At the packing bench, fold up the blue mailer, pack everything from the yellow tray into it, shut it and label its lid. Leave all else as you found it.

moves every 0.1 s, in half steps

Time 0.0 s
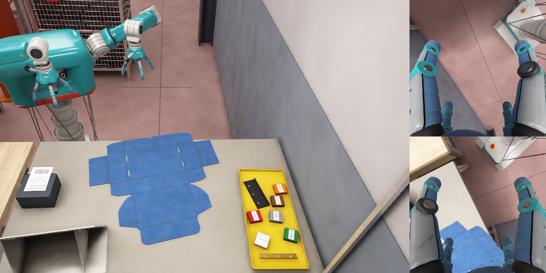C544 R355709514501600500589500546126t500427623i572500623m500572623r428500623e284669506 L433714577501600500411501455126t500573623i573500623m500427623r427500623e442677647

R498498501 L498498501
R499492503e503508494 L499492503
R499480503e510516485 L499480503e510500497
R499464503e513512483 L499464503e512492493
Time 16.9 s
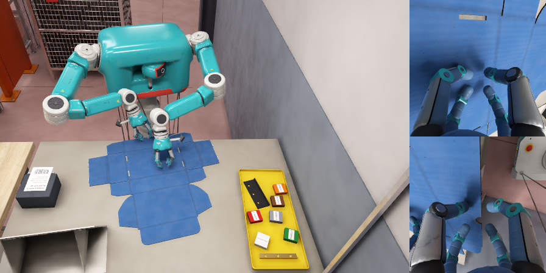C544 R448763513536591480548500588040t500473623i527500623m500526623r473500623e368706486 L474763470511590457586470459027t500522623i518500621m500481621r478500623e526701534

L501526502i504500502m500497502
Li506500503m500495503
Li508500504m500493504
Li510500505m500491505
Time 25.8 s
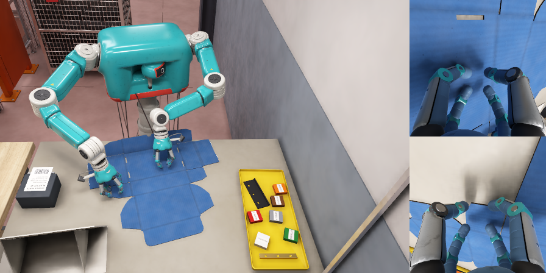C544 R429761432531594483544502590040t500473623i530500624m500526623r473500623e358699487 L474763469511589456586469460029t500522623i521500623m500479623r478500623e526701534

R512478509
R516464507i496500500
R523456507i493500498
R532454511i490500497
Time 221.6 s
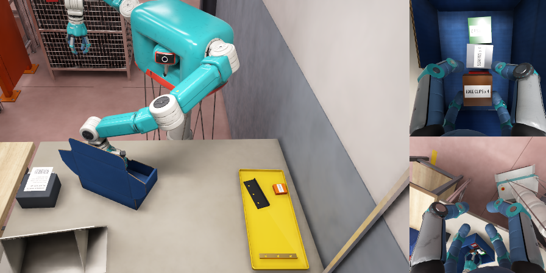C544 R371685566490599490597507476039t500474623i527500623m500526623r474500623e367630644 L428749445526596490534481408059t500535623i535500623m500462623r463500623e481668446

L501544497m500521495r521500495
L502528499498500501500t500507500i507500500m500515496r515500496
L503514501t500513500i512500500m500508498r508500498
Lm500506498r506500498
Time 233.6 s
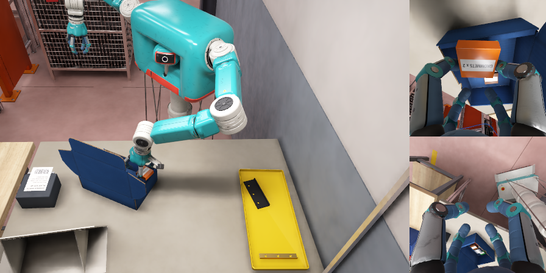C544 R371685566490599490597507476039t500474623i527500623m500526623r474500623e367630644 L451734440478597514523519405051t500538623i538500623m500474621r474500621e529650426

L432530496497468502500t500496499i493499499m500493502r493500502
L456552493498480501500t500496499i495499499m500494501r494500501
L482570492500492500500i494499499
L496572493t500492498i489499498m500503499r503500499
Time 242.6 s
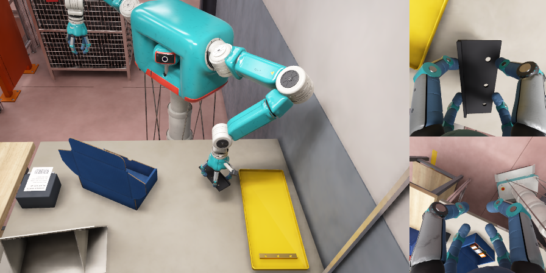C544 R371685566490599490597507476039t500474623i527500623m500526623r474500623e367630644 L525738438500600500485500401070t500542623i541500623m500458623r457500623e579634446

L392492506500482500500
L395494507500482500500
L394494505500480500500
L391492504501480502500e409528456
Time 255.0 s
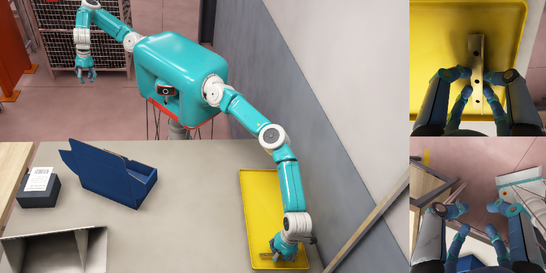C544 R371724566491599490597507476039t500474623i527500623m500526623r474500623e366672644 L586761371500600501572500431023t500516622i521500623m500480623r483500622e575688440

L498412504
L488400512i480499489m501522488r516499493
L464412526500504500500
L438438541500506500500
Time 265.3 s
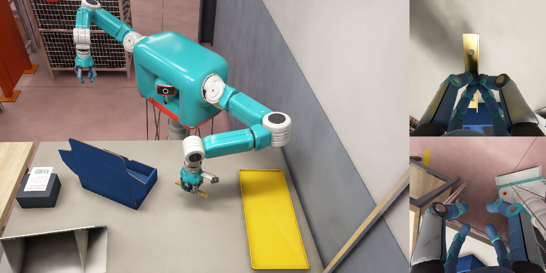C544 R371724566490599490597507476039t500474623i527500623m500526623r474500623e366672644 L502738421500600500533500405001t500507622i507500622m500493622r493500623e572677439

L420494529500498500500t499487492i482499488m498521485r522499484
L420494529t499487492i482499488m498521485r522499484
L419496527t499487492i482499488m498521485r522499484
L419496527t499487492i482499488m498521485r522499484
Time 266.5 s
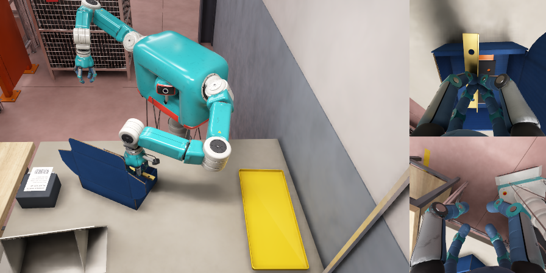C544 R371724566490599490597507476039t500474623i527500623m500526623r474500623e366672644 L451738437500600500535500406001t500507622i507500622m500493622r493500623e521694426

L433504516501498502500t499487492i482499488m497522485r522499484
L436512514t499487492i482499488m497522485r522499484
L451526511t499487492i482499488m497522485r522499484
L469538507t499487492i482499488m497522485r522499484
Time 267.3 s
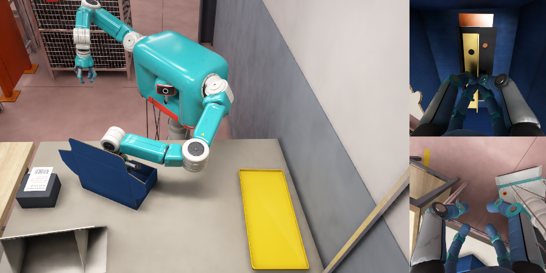C544 R371724566491599490597507476039t500474623i527500623m500526623r474500623e366672644 L435752440500600500536501407001t500507622i507500622m500493622r493500623e506702429

L502512499t499487492i482499488m496522485r522499484
Lt499487492i482499489m496522485r522499484
L501496502t499487492i482499489m496522485r522499484
Lt499487492i483499489m496522485r522499484
L501496502t499487492i482499489m496522485r522499484
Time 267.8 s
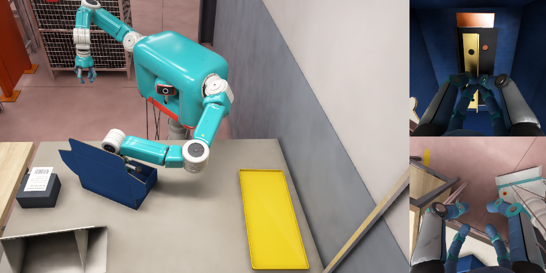C544 R371724566491599490597507476039t500474623i527500623m500526623r474500623e366672644 L435754440499600500536501407001t500507622i507500622m500493622r493500623e507702430

Lt499487492i482499489m496522485r522499484
L501498502t499487492i483499489m496522485r522499484
L501502502499500498500t499487492i483499488m496522484r522499483
L501504502t499487492i483499488m496522484r522499483
L500504500t499487492i483499489m496522484r522499484
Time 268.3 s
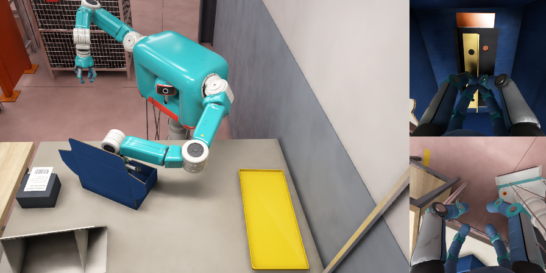C544 R371724566491599490597507476039t500474623i527500623m500526623r474500623e366672644 L435755440500600500536500407001t500507622i507500622m500493622r493500623e506703430

L500506500t499487492i483499489m496522484r522499484
L501506502t499487492i483499489m496522484r522499484
L501496502t499487492i483499489m496522485r522499484
Lt499487492i483499489m496522485r522499484
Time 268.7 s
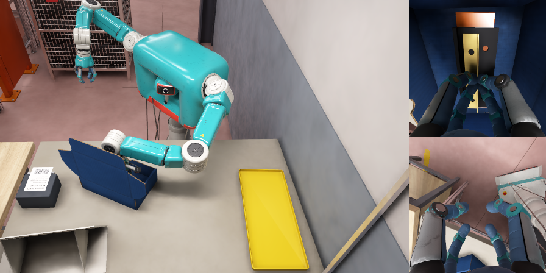C544 R371724566491599490597507476039t500474623i527500623m500526623r474500623e366672644 L435755440500600500536500407001t500507622i507500622m500493622r493500623e506703430

Lt499487492i483499489m496522485r522499484
Lt499487492i483499489m496522484r522499484
Lt499487492i483499489m496522484r522499484
Lt499488493i483499490m496522485r522499484
Lt499494496i491499495m497512493r512499493
Lt500500499i499500500m500501500r501500500
Lt500501500i501500500m500499500r499500500
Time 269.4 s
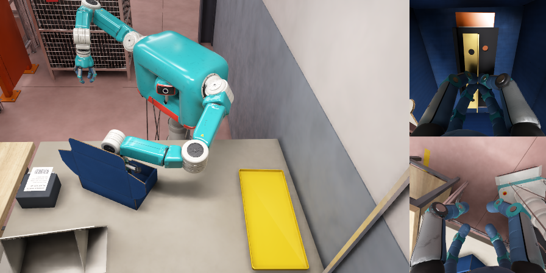C544 R371724566491599490597507476039t500474623i527500623m500526623r474500623e366672644 L435755440500600500536500407003t500509622i508500623m500492623r492500623e506703430

Lt500502500i502500500m500497500r498500500
Lt500503500i503500499m500497499r497500499
Lt500508500i508500500m500492500r491500500
Lt500509500i510500500m500491500r490500499
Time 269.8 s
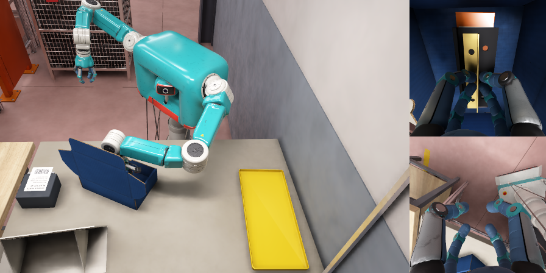C544 R371724566491599490597507476039t500474623i527500623m500526623r474500623e366672644 L435755440500600500536500407014t500514623i513500622m500487622r487500623e506703430

Lt500505501i506500501m500493501r493500500
Lm500497501
Lr499500501
R495498487t500491500i509500500m500509500r491500500 L501486502t500501500i501500501m500498501
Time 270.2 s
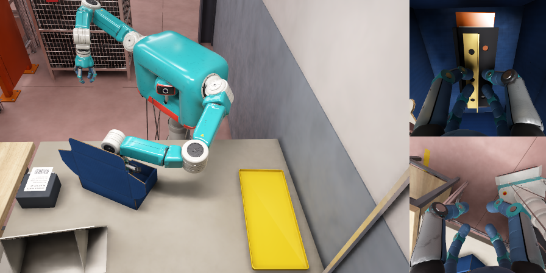C544 R371724566490599490597507476040t500473623i527500623m500526623r474500623e366672644 L435755440500600500536500407021t500518624i518500623m500483623r482500623e506703430

R485500463502498499500t500483500i517500500m500518500r482500500 L501466502i501500500m500498500r499500500
R477502437505496497500t500476500i524500500m500524500r476500500 L496446509497508502500t500506500i506500500m500494500r495500500
R470502418505496497500i518500500 L493434523491518505500
R468502410504494495500 L487436538489526509500t500507500i507500500m500493500r493500500
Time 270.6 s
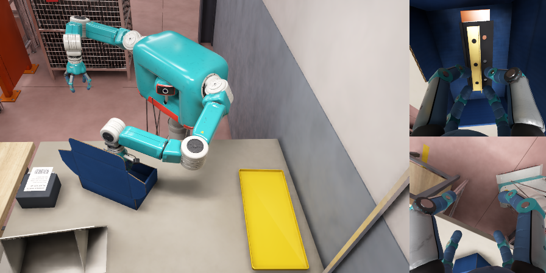C544 R365724551493600493598505478086t500450623i549500623m500549623r451500623e355686627 L433743443497600496528497404032t500523623i523500623m500478623r478500623e505698429

R468502410504494495500t500497500e471522401 L477454548489532509500t500508500i508500500m500492500r492500500
R465502409505494497500e481500405 L473472549488530507500
R464500408505496497500e487488408 L476482542490524506500
R465502409505496497500e493496406 L486488527493516504500
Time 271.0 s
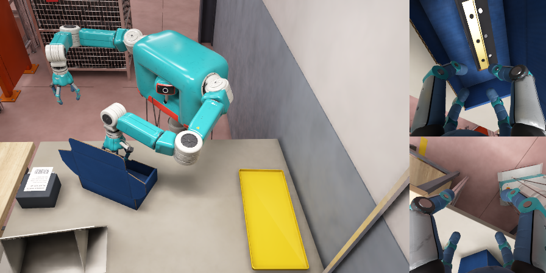C544 R357725531497600497598502482090t500448623i551500623m500551623r449500623e350688605 L428737453490599489508490401045t500530623i529500623m500471623r471500623e500694431

R468502410504494495500e499494412 L494494513497508502500
R470500418502496496500e504484421
R475498434502496499500
R484498458
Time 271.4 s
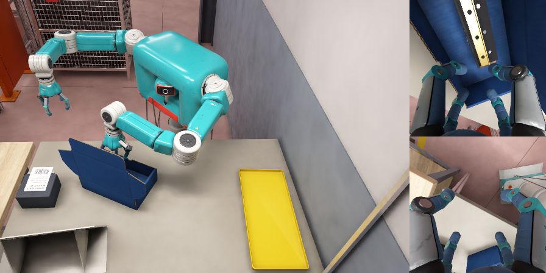C544 R351726514500600500599500486090t500448623i551500623m500551623r449500623e351686587 L427737453489599489506489401046t500530623i530500623m500471623r471500623e498694431

R494498482
hold
hold
L503496501
hold
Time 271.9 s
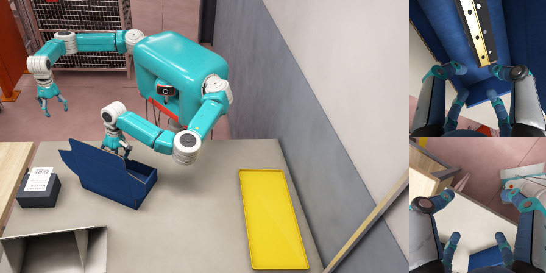C544 R351726513500600500599500486090t500448623i551500623m500551623r449500623e351687584 L427737453489599489506489401046t500530623i530500623m500471623r471500623e499694431

hold
L502496503
hold
hold
hold
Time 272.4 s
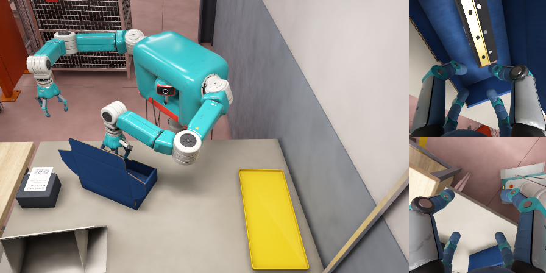C544 R351726513500600500599500486090t500448623i551500623m500551623r449500623e351687585 L427737453489599489506489401046t500530623i530500623m500471623r471500623e499694431

B500500504
B502500516
B504500534
L503498498 B505501550
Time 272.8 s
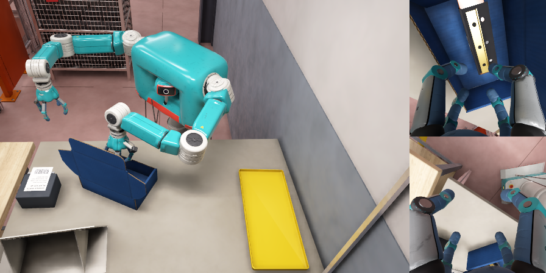C544 R353726504500600500600500493090t500448623i551500623m500551623r449500623e349687578 L433737450490599488513489401046t500530623i530500623m500471623r471500623e504694432

R502498496 B506503559
L502498499 B506505562
B506507558
L501498502 B506510548
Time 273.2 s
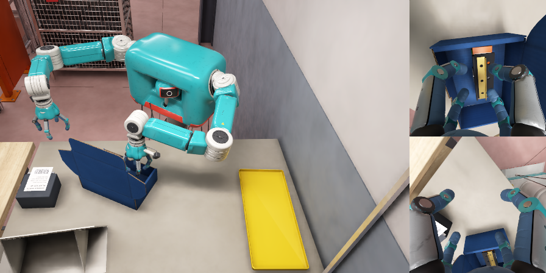C544 R363726477500600500599500513090t500448623i551500623m500551623r449500623e344687549 L453737440493599486532489406046t500530623i530500623m500471623r471500623e525694437

B505512535
B503514519
R499496505
R500494507 L500494507
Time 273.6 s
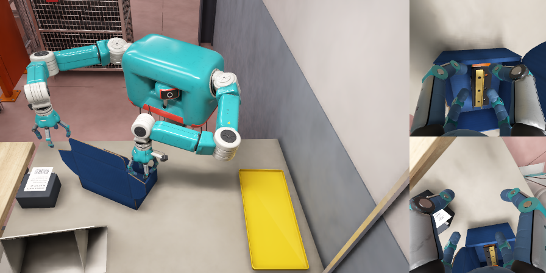C544 R365726470500600500598500518090t500448623i551500623m500551623r449500623e344687538 L457737437493599486537489408046t500530623i530500623m500471623r471500623e532694439

R500496504500500500500
hold
hold
hold
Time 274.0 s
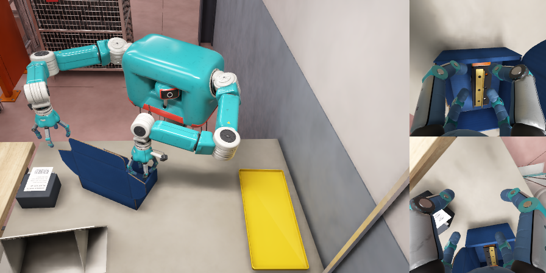C544 R365726470500600500598500518090t500448623i551500623m500551623r449500623e344687538 L457737437494599486537489408046t500530623i530500623m500471623r471500623e532694439

hold
R500498481t500498500i503500500m500503500r497500500 L518514510500496500500t500498500i498500500m500502500r502500500 B500500500
R497502460500502500500t500497500i504500500m500504500r496500500 L532532516500494500500t500493498i492500498m500509498r509500498
R497504448500504500500t500496500i505500500m500505500r495500500 L527544510500494500500t500496500i497500500m500503500r503500500
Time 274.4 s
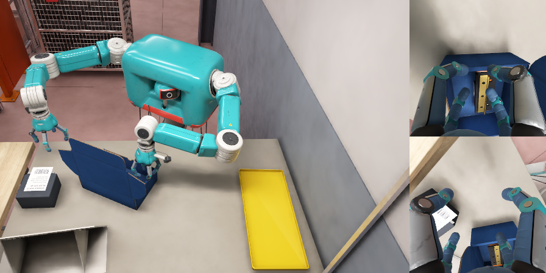C544 R364727463500600501599500517094t500446623i554500623m500554623r446500623e346687534 L461742439494599486540489409038t500526623i526500622m500475623r475500622e535696438

R498500453i503500500m500503500r497500500 L514546508t500492498i490500497m500510497r510500497
R497498451498502501500t500496500i504500500m500504500r496500500 L506546506t500499501i500500501m500500501r500500501
R494500450498502501500 L501542502t500494498i491500497m500509497r509500497
R491496454497502502500t500495500i505500500m500505500r495500500 L500526500t500499501i500500502m500500502r500500502
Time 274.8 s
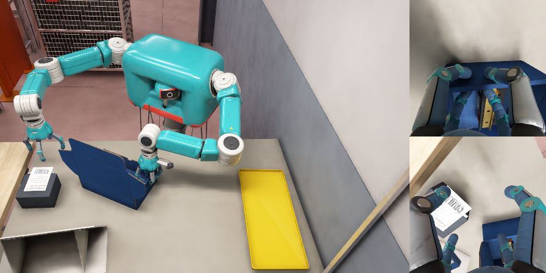C544 R363728453500600500599500515103t500442623i558500623m500558623r442500623e353687525 L462752440494599486540489409027t500521622i520500621m500480622r480500621e537702439

R489494462496502500500t500497500i503500500m500503500r497500500 Lt500497501i498500501m500503501r502500501
R487492466496502500500t500495500i505500500m500505500r495500500 Lt500498501i499500502m500501502r501500502
R485492467495502503500t500498500i503500500m500503500r497500500 Lt500496500i496500500m500504500r504500500
R484490465495502503500t500496500i505500500m500505500r495500500 Lt500495500i495500500m500505500r505500500
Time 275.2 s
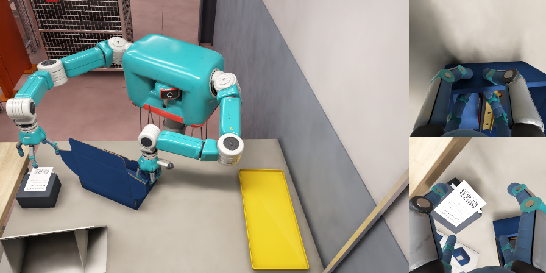C544 R360726445499600497599502513112t500437623i563500624m500563623r437500623e358685519 L462752440494599486540489409022t500518623i519500623m500482623r482500623e537702439

R482490466494504501500i503500500m500503500r497500500 Lt500495500i495500500m500505500r505500500
R483490468t500495500i504500500m500505500r496500500 Lt500501500i499500500m500505500r505500500
R485490471497502502500t500497500m500503500r497500500 Lt500501500i501500500m500505500r505500500
R492492482497502502500 Lm500506500r501500500
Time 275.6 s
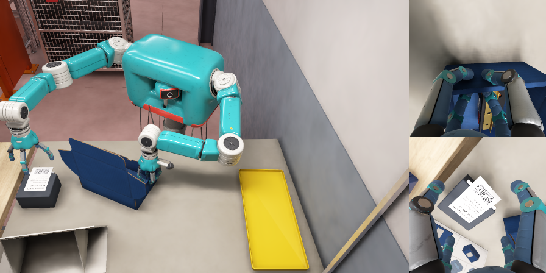C544 R357725437498600494599502511122t500432623i567500623m500568623r433500623e366683512 L462752440494599486540489409017t500517623i518500624m500487624r486500624e537702439

Lt500492497i489500495m500510495r510500495
R499496503 Lt500481490i473500484m500525483r525500483
Lt500478487i469500480m500528478r529500479
Lt500481488i472500481r526500481
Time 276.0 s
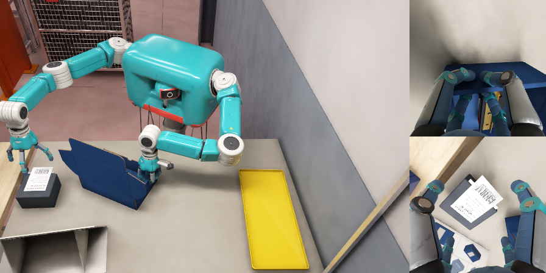C544 R357725437498600494599503511122t500432623i567500623m500568623r432500623e367682512 L462752440494599486540489409010t500514622i514500622m500490623r489500622e537703439

hold
Lt500479486i469500478m500529476r529500477
R502496503 Lt500482488i473500481m500526480r526500481
hold
